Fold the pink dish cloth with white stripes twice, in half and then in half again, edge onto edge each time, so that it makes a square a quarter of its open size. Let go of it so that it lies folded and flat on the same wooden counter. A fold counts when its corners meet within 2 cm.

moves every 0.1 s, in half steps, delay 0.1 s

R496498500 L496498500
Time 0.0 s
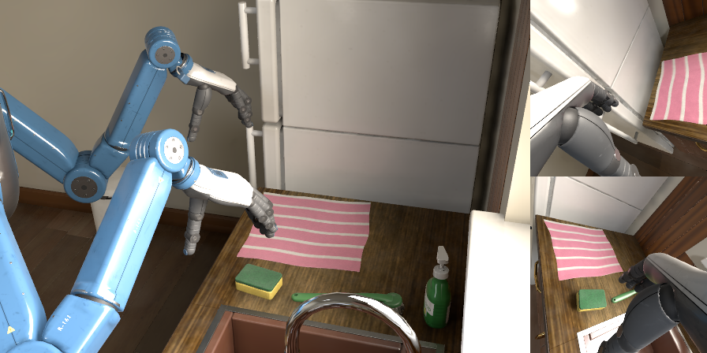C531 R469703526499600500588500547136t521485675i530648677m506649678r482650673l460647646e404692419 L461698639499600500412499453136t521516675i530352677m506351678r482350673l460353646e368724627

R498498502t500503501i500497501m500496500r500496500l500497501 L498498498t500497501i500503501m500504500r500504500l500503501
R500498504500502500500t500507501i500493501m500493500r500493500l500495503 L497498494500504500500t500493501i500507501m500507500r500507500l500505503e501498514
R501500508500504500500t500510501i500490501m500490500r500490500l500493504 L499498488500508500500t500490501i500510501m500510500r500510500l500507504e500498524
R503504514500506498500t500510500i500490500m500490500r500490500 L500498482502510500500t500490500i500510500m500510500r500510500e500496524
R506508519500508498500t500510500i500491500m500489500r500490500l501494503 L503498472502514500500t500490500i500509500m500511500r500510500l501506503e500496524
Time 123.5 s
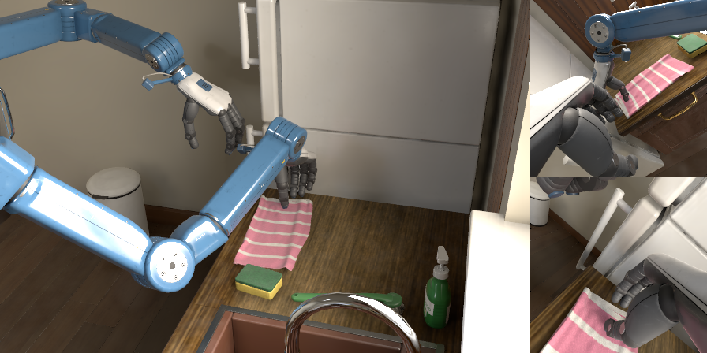C531 R503746629499600498517503598034t521538677i529593678m506594678r482595672l461598655e434718521 L456708639500600500405500530080t521484676i529383678m506383678r483382673l461380655e345645724

R500506502494500501500t500505500i500497500m500496500r500496500l500495500
R500508504t500505500i500496500m500496500r500496500l500494500
R500508504t500504500i500496500m500496500r500496500l500494500
R498508502t500504500m500496500r500496500l500494500
R498506502t500504500i500498501m500496501r500496500l500494500
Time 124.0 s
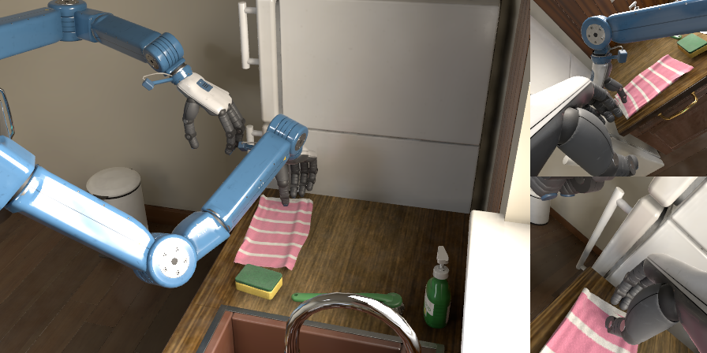C531 R503746631499600496517505598021t521544677i530586677m506588678r482589672l461589655e435716523 L456708639500600500405500530080t521484676i529383678m506383678r483382673l461380655e345645724

R500506502t500505500i500498501m500496501r500495500l500494500
R500508502t500505500i500497501m500495500r500495500l500494500
R500508502t500505500i500497501m500495500r500495500l500494500
R500506502t500505500i500496501m500495500r500495500l500494500
R500506504t500506500i500496500m500495500r500495500l500494500
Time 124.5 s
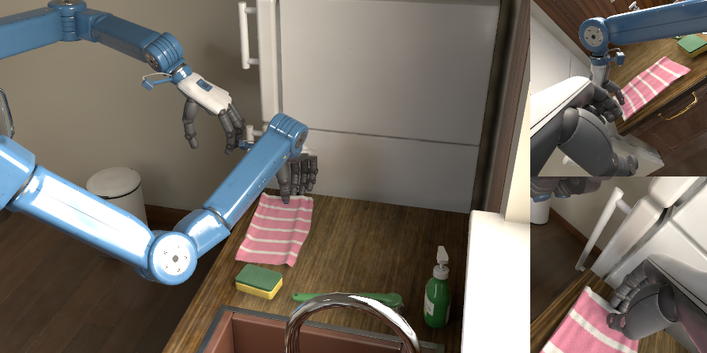C531 R504746632499600495517505598008t522551677i529579678m506580678r482581673l460579656e435716525 L456708639500600500405500530080t521484676i529383678m506383678r483382673l461380655e345645724

R500508504t500506500i500495500m500495500r500495500l501494499
Rt500506500i500495500m500495500r500495500
R498508500t500501499i500495500m500495500r500495500
Ri500494499m500494500r500495500
R498508498t500506498i500498499m500499499r500495500
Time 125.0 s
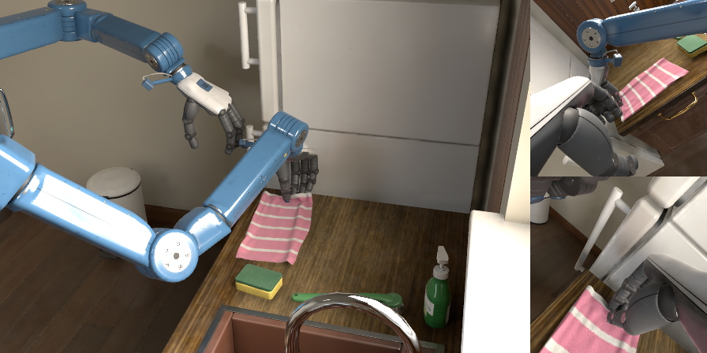C531 R504746633499600495517505598000t522553677i530572678m506572678r482573673l461573655e435715526 L456708639500600500405500530080t521484676i529383678m506383678r483382673l461380655e345645724

Rt500512497i500497498m500500498
Rt501517496i500495498m500500499
Rt501517495m500498499
hold
Ri499493497
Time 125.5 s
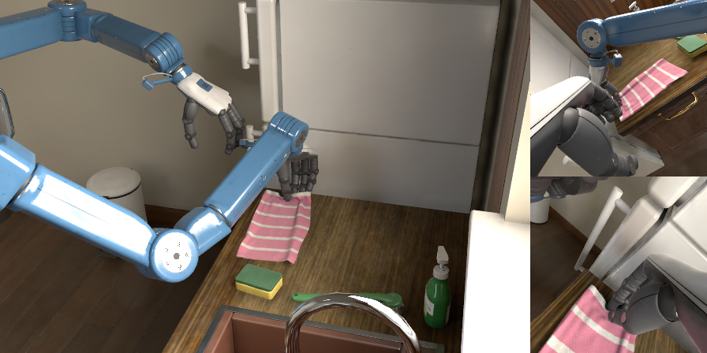C531 R504746633499600495517505598000t521558677i530573678m505573677r482570673l461573655e435715526 L456708639500600500405500530080t521484676i529383678m506383678r483382673l461380655e345645724

hold
hold
hold
hold
hold
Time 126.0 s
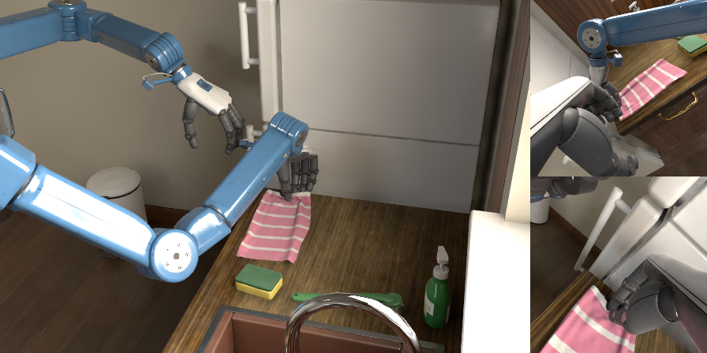C531 R504746633499600495517505598000t520558676i530573678m505573677r482570673l461573655e435715526 L456708639500600500404500530080t521484676i529383678m506383678r483382673l461380655e345645724

R497494494504500500500
R495488490506500499500
R494480484510500497500
R494470479514500497500
R491466473514500497500
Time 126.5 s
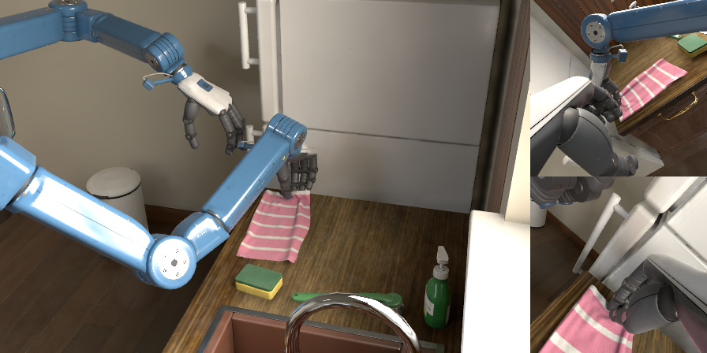C531 R503743631501600502517498598000t520560676i530573678m505573678r482570673l461573655e433718521 L456708639500600500405500530080t521484676i529383678m506383678r483382673l461380655e345645724

R491468471512500499500
R493476473510500499500
R494484479506500501500
R495492488502500502500
R498496496
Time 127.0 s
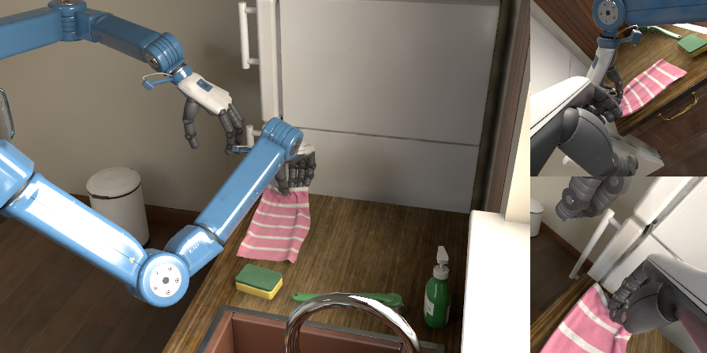C531 R502737626502599510517490598000t520560676i530573678m505573678r482570673l461573655e431721514 L456708639500600500405500530080t521484676i529383678m506383678r483382673l461380655e345645724

R498498500500500500500
hold
hold
hold
R495492486502500500500
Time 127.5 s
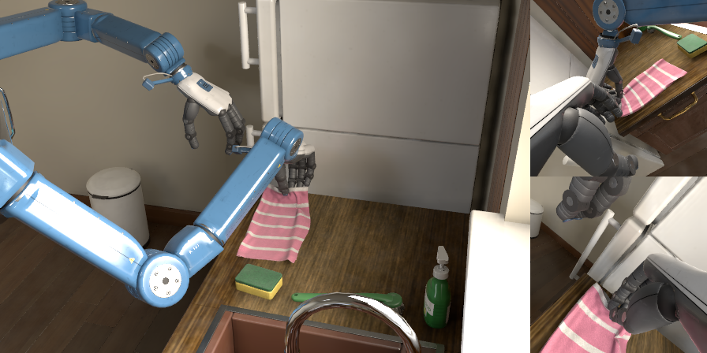C531 R502737626502599510517490598000t520560676i530573678m505573678r482570673l461573655e431721514 L456708639500600500405500530080t521484676i529383678m506383678r483382673l461380655e345645724

R493488473504500500500
R490484459506500499500
R487482455508500499500
R488486459508500499500
R493488469
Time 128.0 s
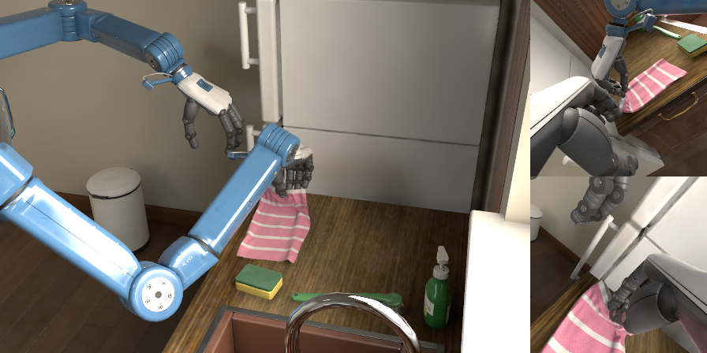C531 R500734616503599516518483597000t520560676i530573678m505573678r482570673l461573655e428724504 L456708639500600500405500530080t521484676i529383678m506383678r483382673l461380655e345645724

R494492484502498500500
hold
hold
hold
R498498498
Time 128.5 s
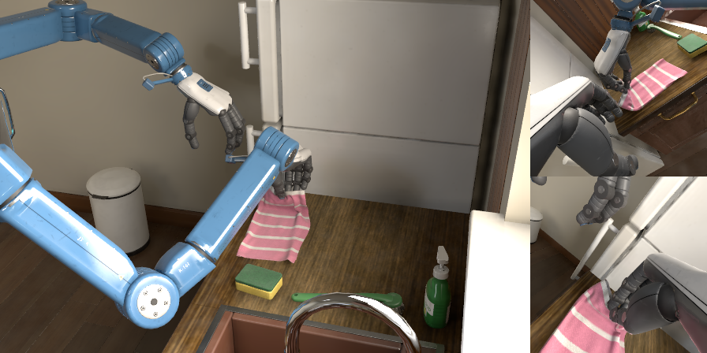C531 R499733615503598517517483597000t520560676i530573678m505573678r482570673l461573655e427724503 L456708639500600500405500530080t521484676i529383678m506383678r483382673l461380655e345645724

hold
hold
R500498496
hold
R498498498
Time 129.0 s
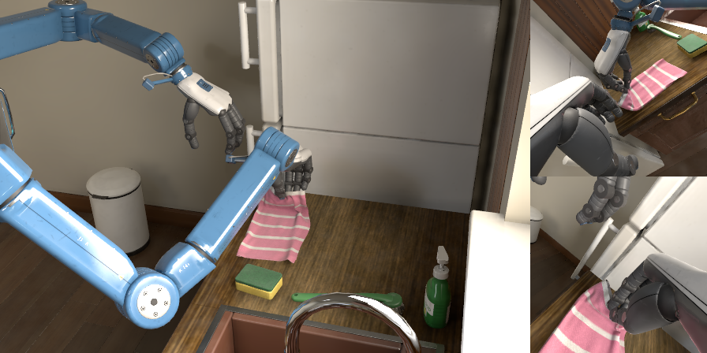C531 R500733614503598517517483597000t520560676i530573678m505573678r482570673l461573655e427724502 L456708639500600500405500530080t521484676i529383678m506383678r483382673l461380655e345645724

hold
hold
R494494484502502500500
R490490465504504500500
R488490439506508499500
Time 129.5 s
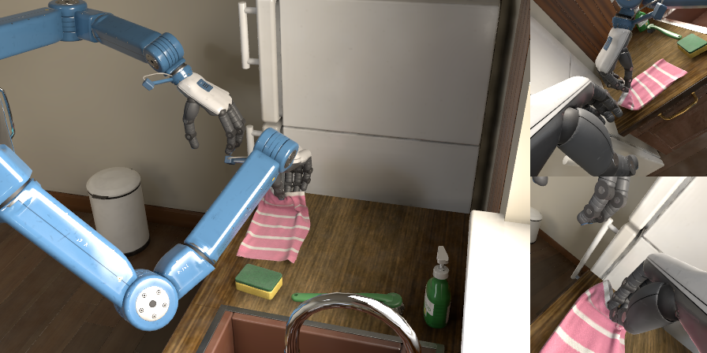C531 R499733611504598518518481597000t520560676i530573678m505573678r482570673l461573655e426725499 L456708639500600500405500530080t521484676i529383678m506383678r483382673l461380655e345645724

R482492421508510499500
R481502413512506499500e451526435
R484516417516502496500e441528438
R484534421516502496500e435526438
R484544425514500499500e436520442
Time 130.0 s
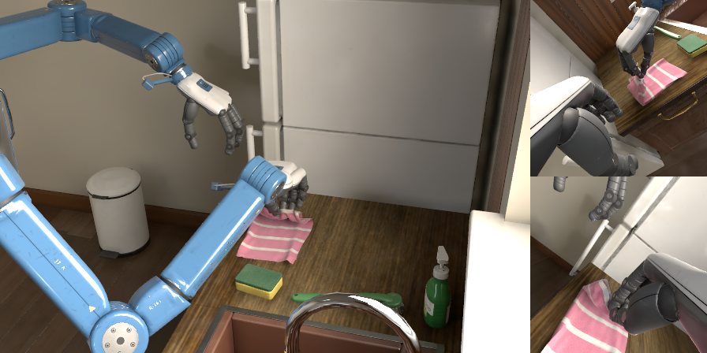C531 R495735590508595530523469592000t520560676i530573678m505573678r482570673l461573655e410733480 L456708639500600500404500530080t521484676i529383678m506383678r483382673l461380655e345645724

R488540441
R492530461
R494516482
hold
R498498500
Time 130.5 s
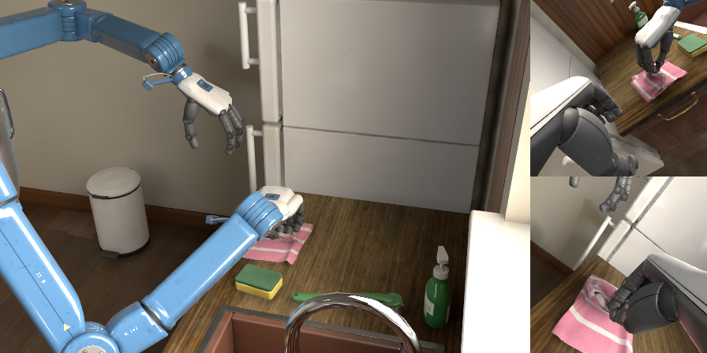C531 R493742581508594534522466591000t520560676i530573678m505573678r482570673l461573655e403734473 L456708639500600500405500530080t522484676i529383678m506383678r483382673l461380655e345645724

hold
hold
R493498493
R490498483
R487500473
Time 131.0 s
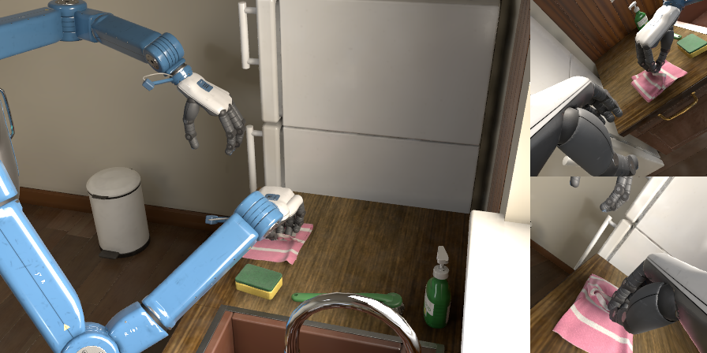C531 R493742579507594533522466591000t520560676i530573678m505573678r482570673l461573655e402734471 L456708639500600500405500530080t521484676i529383678m506383678r483382673l461380655e345645724

R485500467
R482500466
R483502468500500500500
R487502471
R490500479
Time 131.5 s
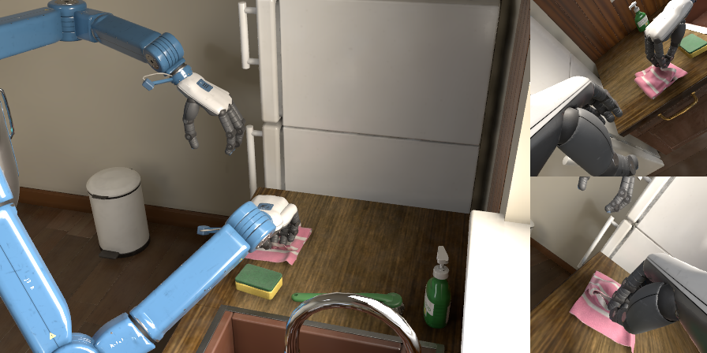C531 R489743570508594533522466591000t520560676i530573678m505573678r482570673l461573655e397734464 L456708639500600500404500530080t521484676i529383678m506383678r483382673l461380655e345645724

R493498491
hold
hold
hold
hold
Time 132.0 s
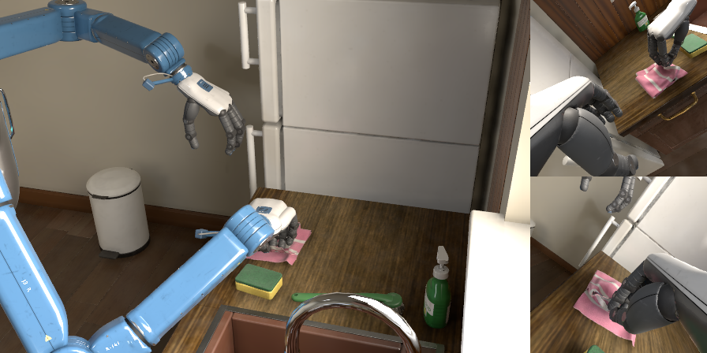C531 R489743569508594533522466591000t520560676i530573678m505573678r482570673l461573655e396734463 L456708639500600500405500530080t521484676i529383678m506383678r483382673l461380655e345645724

hold
R496496502
hold
hold
hold
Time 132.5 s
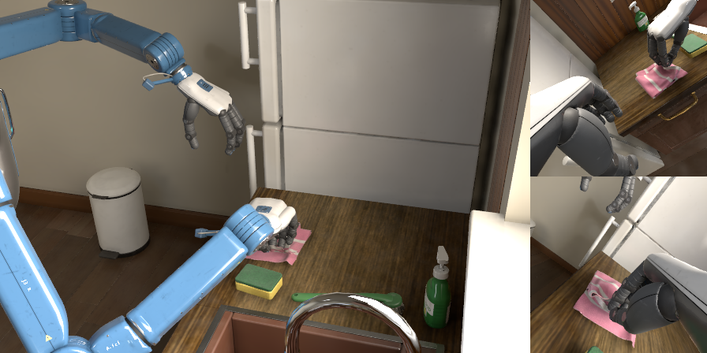C531 R488743569508594533522466591000t520560676i530573678m505573678r482570673l461573655e396734463 L456708639500600500405500530080t521484676i529383678m506383678r483382673l461380655e345645724

R502500498
R504502498t502510497
R502502498t502505498i499497498m501500499r500504500l499503501
Rt502496500i500504500m500506500r500510500l499508501
Rt501490501i500509501m500509501l500512500
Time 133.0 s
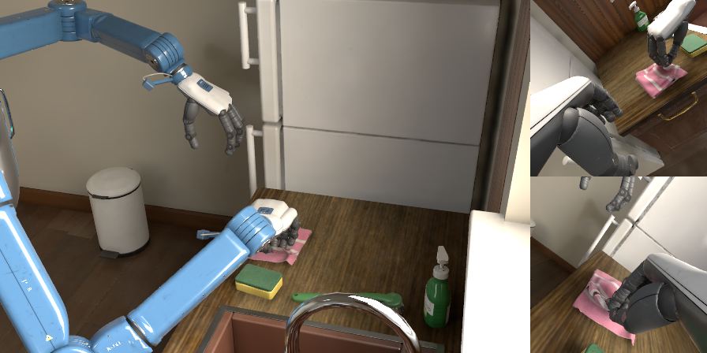C531 R489744569508594533522466591000t520560675i530575678m506575677r482574672l461576655e396733463 L456708639500600500405500530080t521484676i529383678m506383678r483382673l461380655e345645724

Rt501489501i500508500m500508500r500510500
Rt500493501m500505500l500506500
Rm500502500
hold
R498498500498500500500t500499500i500502500m500501500r500502500l500502500
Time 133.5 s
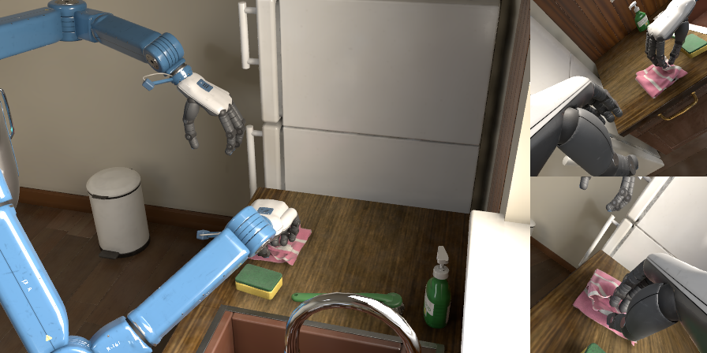C531 R489744569508594533522466591013t521549677i530583678m506584678r482584672l461586655e396733463 L456708639500600500405500530080t521484676i529383678m506383678r483382673l461380655e345645724

R498498498488500501500t500497500i500504500m500502500r500503500l500503500
R495498494476500504500t500499500i500502500m500501500r500501500l500502500
R496496496471500507500t500497500i500503500m500503500r500502500l500503500e557476508
R498494498469500507500m500502500
R500494500469500507500r500502500
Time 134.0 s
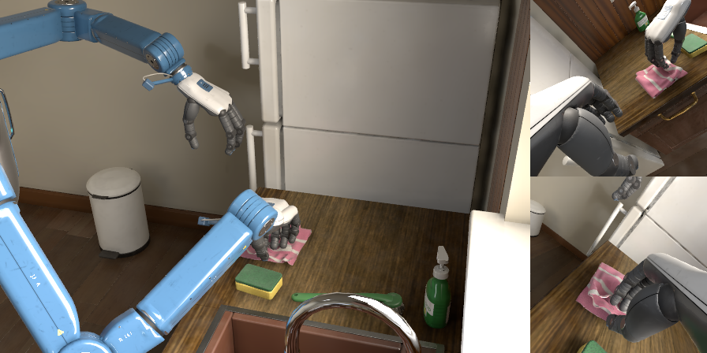C531 R489744567503599513523487596019t521546677i530587678m506587678r482587672l461591655e406729463 L456708639500600500405500530080t522484676i529383678m506383678r483382673l461380655e345645724

R502492498469500507500
R504492496469498507500
R505492491469500507500
R505494489475500507500
R505492489482500504500
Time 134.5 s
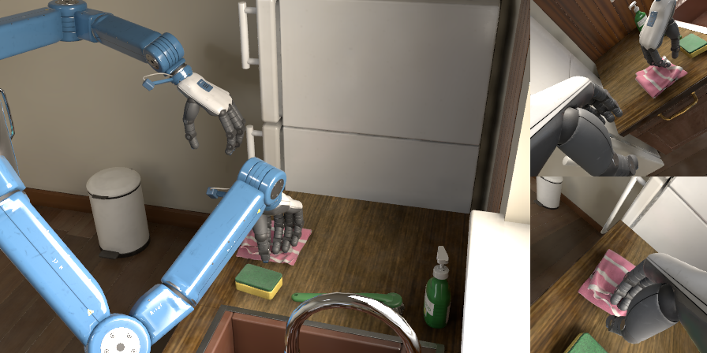C531 R490743564496599485523516596021t521545677i530587678m506587678r482588672l461591655e421720468 L456708639500600500405500530080t521484676i529383678m506383678r483382673l461380655e345645724

R501484492490500501500
R498474498
R498460500
R498448500t500499500i500502500m500502500r500502500l500502500
R502446498504500500500t500498500e517490512
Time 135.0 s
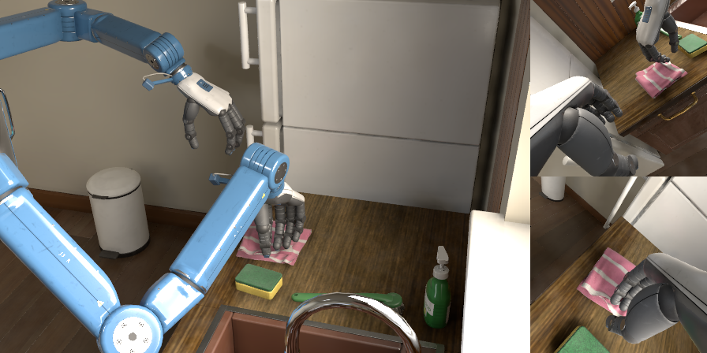C531 R491736562496598480523520595021t521545677i530588678m505588678r482588672l461592655e426717469 L456708639500600500404500530080t521484676i529383678m506383678r483382673l461380655e345645724

R507448493510500499500e511492509
R517452488512500499500t500496500i500503500m500504500r500503500l500503500
R526456483510500497500t500499500i500501500m500502500r500501500l500501500
R534462478510500497500t501496500i500504500m500504500r500504500l500504500
R536466478510500499500t501499500i500502500m500501500r500502500l500501500
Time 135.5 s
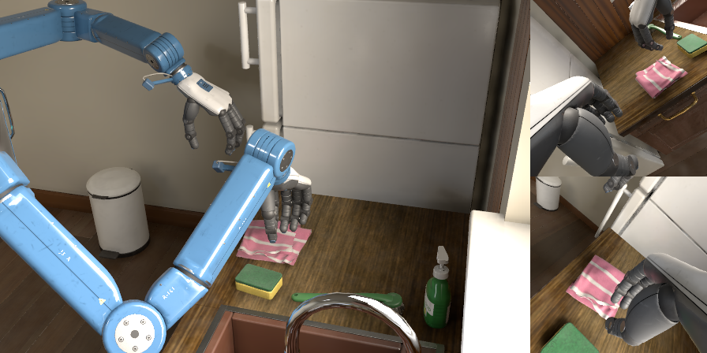C531 R497724559498599490523511597029t521542677i530591678m505592678r482592673l460595655e428714468 L456708639500600500405500530080t521484676i529383678m506383678r483382673l461380655e345645724

R530476483508500499500t500496500i500504500m500503500r500504500l500504500
R519486490504500498500
R508494495m500502500
hold
R496498500500500500500
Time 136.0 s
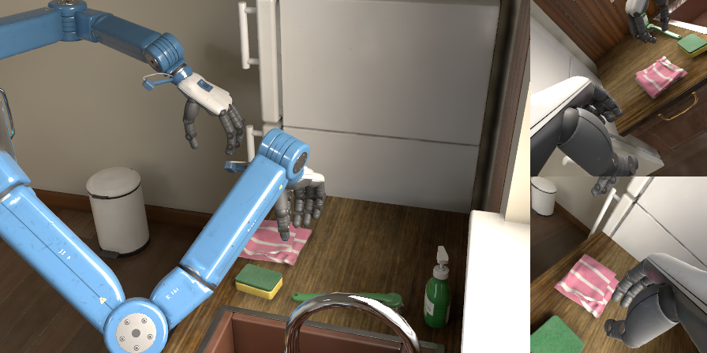C531 R502721557499600493523507597036t521538677i530595678m505595678r482596673l460599655e430712467 L456708639500600500405500530080t521484676i529383678m506383678r483382673l461380655e345645724

hold
R496498502t500499500i500501500m500501500r500501500l501501500
R499498514502498500500
R505500528502494500500l500501500
R509508549504488500500
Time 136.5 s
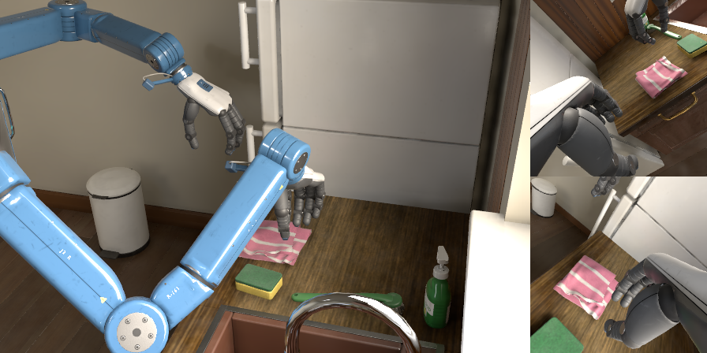C531 R503721560498600494521506598037t521537677i530596678m505596678r482597673l461600655e431712469 L456708639500600500405500530080t522484676i529383678m506383678r483382673l461380655e345645724

R513514567506482497500
R516522577508480497500
R518528579510480497500
R518534575510480497500
R515538573510480497500
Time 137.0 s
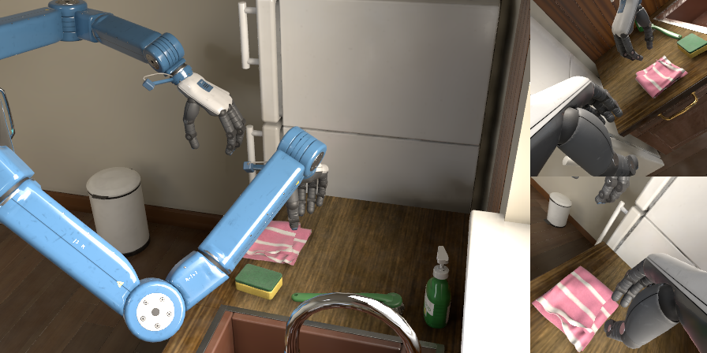C531 R508728580499600501503499600038t521537677i530596678m505596678r482597673l461600655e436713484 L456708639500600500405500530080t521484676i529383678m506383678r483382673l461380655e345645724

R513542569508482497500
R512546563506486497500e506506564
R511538547504492498500
R505526530504494498500
R501510512
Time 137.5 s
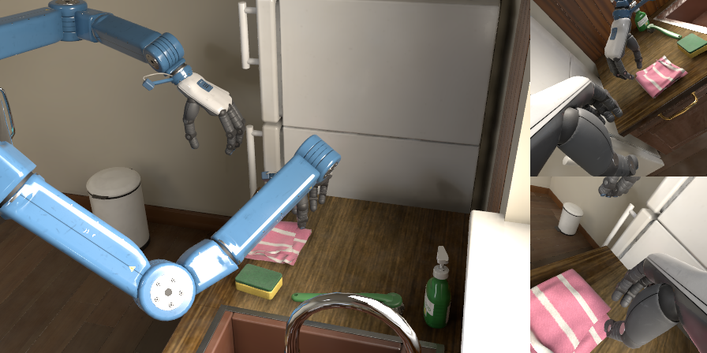C531 R511739595499600504490495599038t521537677i530596678m505596678r482597673l461600655e438714497 L456708639500600500405500530080t521484676i529383678m506383678r483382673l461380655e345645724

hold
hold
hold
R498500500
R498510500
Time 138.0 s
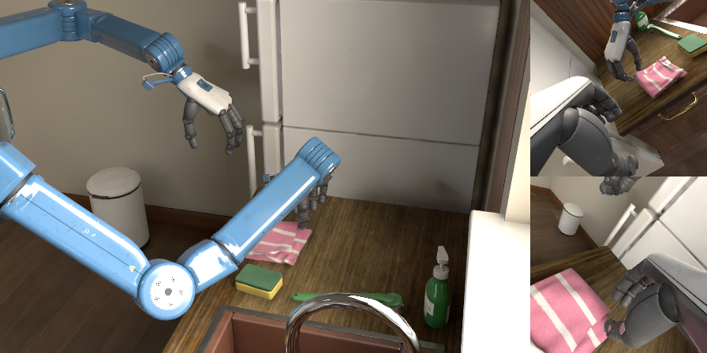C531 R511740595500600505490495599038t521537677i530596678m505596678r482597673l461600655e437714497 L456708639500600500404500530080t521484676i529383678m506383678r483382673l461380655e345645724

R500518498500498500500
R500524498500496500500
R500522498
R498516498
R498506500
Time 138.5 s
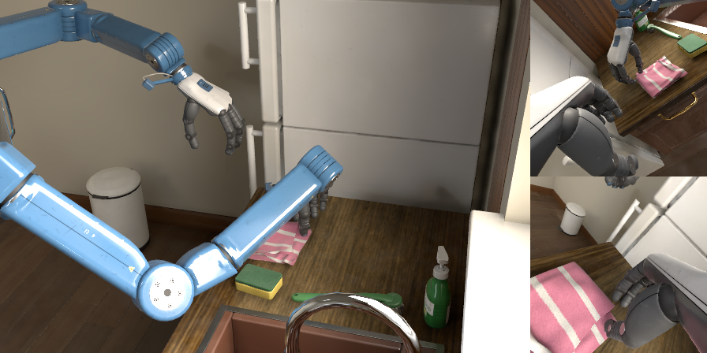C531 R512745595499600505488495599038t521537677i530596678m505596678r482597673l461600655e436715497 L456708639500600500405500530080t521484676i529383678m506383678r483382673l461380655e345645724

R498502500
hold
R496502498
hold
Rt501499500
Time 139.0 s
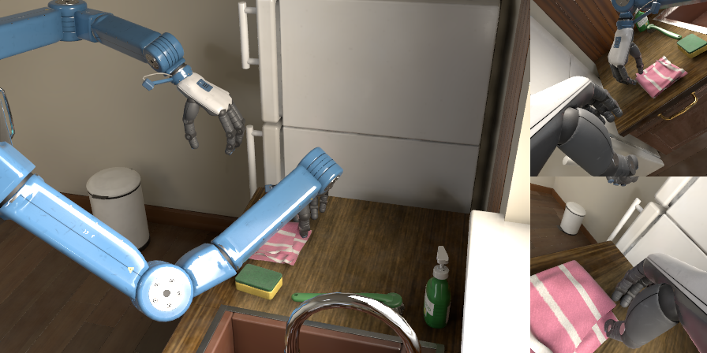C531 R512746595500600505488495599037t521537677i530596678m505596678r482597673l461600655e436715497 L456708639500600500405500530080t521484676i529383678m506383678r483382673l461380655e345645724

R498502500
hold
hold
R498502502500494502500t501501500m500498500r500498500l500498500
R498502504502488502500t500504500i500496500m500496500r500495500l500495500
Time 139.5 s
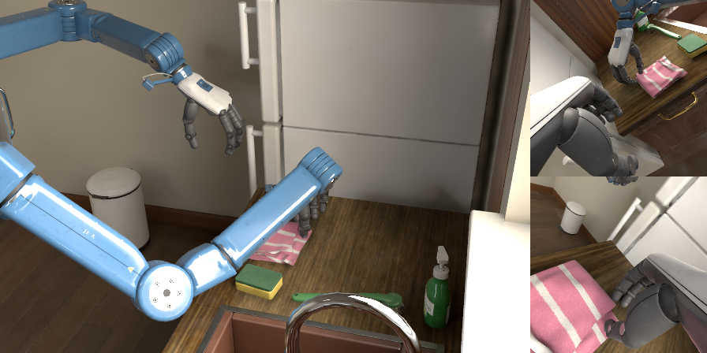C531 R512746595499600505487495599037t521537676i530596678m505596678r482596673l461600655e437715498 L456708639500600500405500530080t521484676i529383678m506383678r483382673l461380655e345645724

R499502506502486500500m500495500l500495500
R499502506502484500500t500504500i500496500m500495500r500495500l500494500
R499502506500482500500t500504500i500496500m500495500r500495500l500495500
R499502506500482500500i500496500
R497502506502488500500t499503500i500496500
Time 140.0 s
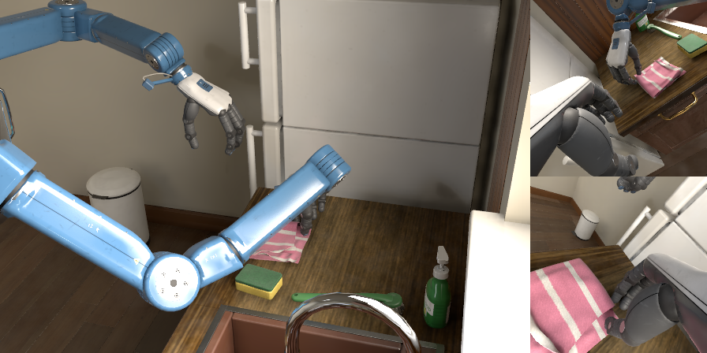C531 R512746596499600505472495596025t522543676i530589678m505588678r482588673l460591655e440711502 L456708639500600500405500530080t521484676i529383678m506383678r483382673l461380655e345645724

R496500502t499500500i499500500r500498500l500498500
R498494500t500506499i500498500m500498500r500495500l500495500
R498484500t501510498i500496499m500496499
R498466500t501512497i500494499
R498454500500500500500m500496499r500498500l501498500
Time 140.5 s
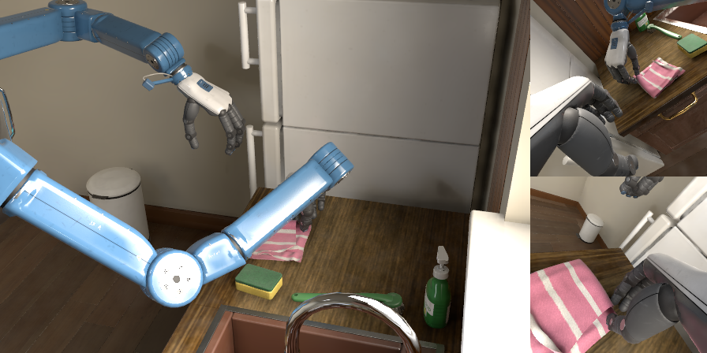C531 R512744596498600505470494595013t522551675i530585677m505585677r482583673l460586655e441711502 L456708639500600500404500530080t521484676i529383678m506383678r483382673l461380655e345645724

R498466500t499493502i500503501m500503501r500505500l501505500
Ri500504501r500505500l500505500
hold
hold
hold
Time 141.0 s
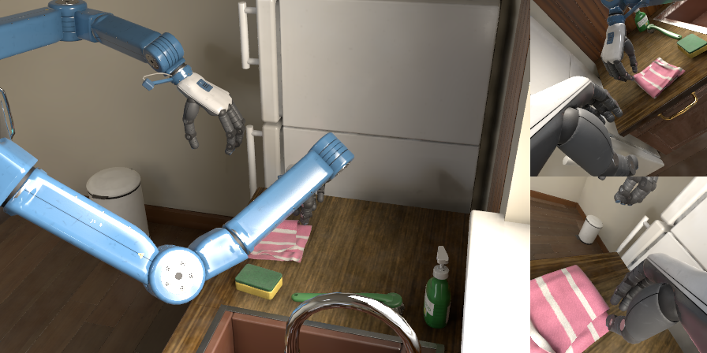C531 R512739596498600505470495595020t521546676i530587678m505587678r482588673l461591655e442709502 L456708639500600500405500530080t521484676i529383678m506383678r483382673l461380655e345645724

R491498493496506498500t500501500
R484498485494514499500t500501500
R477498474490522497500
R473498467486528497500
R474502464484530498500
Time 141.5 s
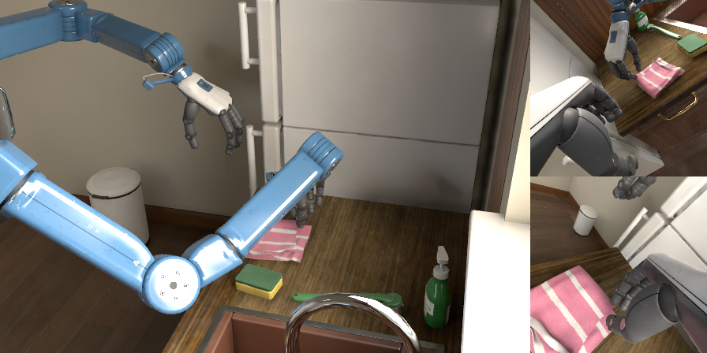C531 R508739591500600497485503599019t522547677i530587678m505587678r482588673l461591655e439712495 L456708639500600500405500530080t522484676i529383678m506383678r483382673l461380655e345645724

R478504464482528500500
R484508461480526500500
R486514461480524500500
R487512453484520500500
R486506443490514501500
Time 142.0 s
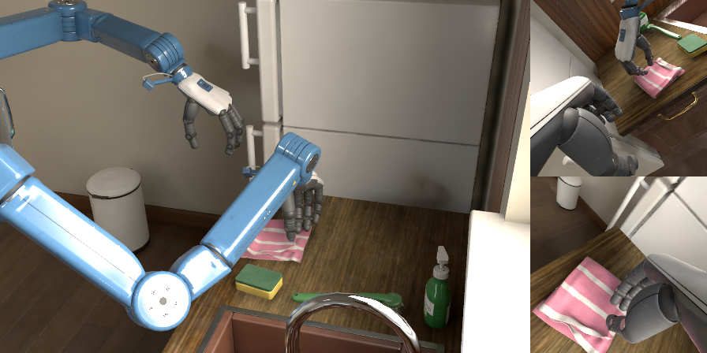C531 R504742579499598481510519598019t522547677i530587678m505587678r482588673l461591655e435714486 L456708639500600500405500530080t521484676i529383678m506383678r483382673l461380655e345645724

R485500435496510500500
R487498431500506500500
R488500441
R492502459
R496504480
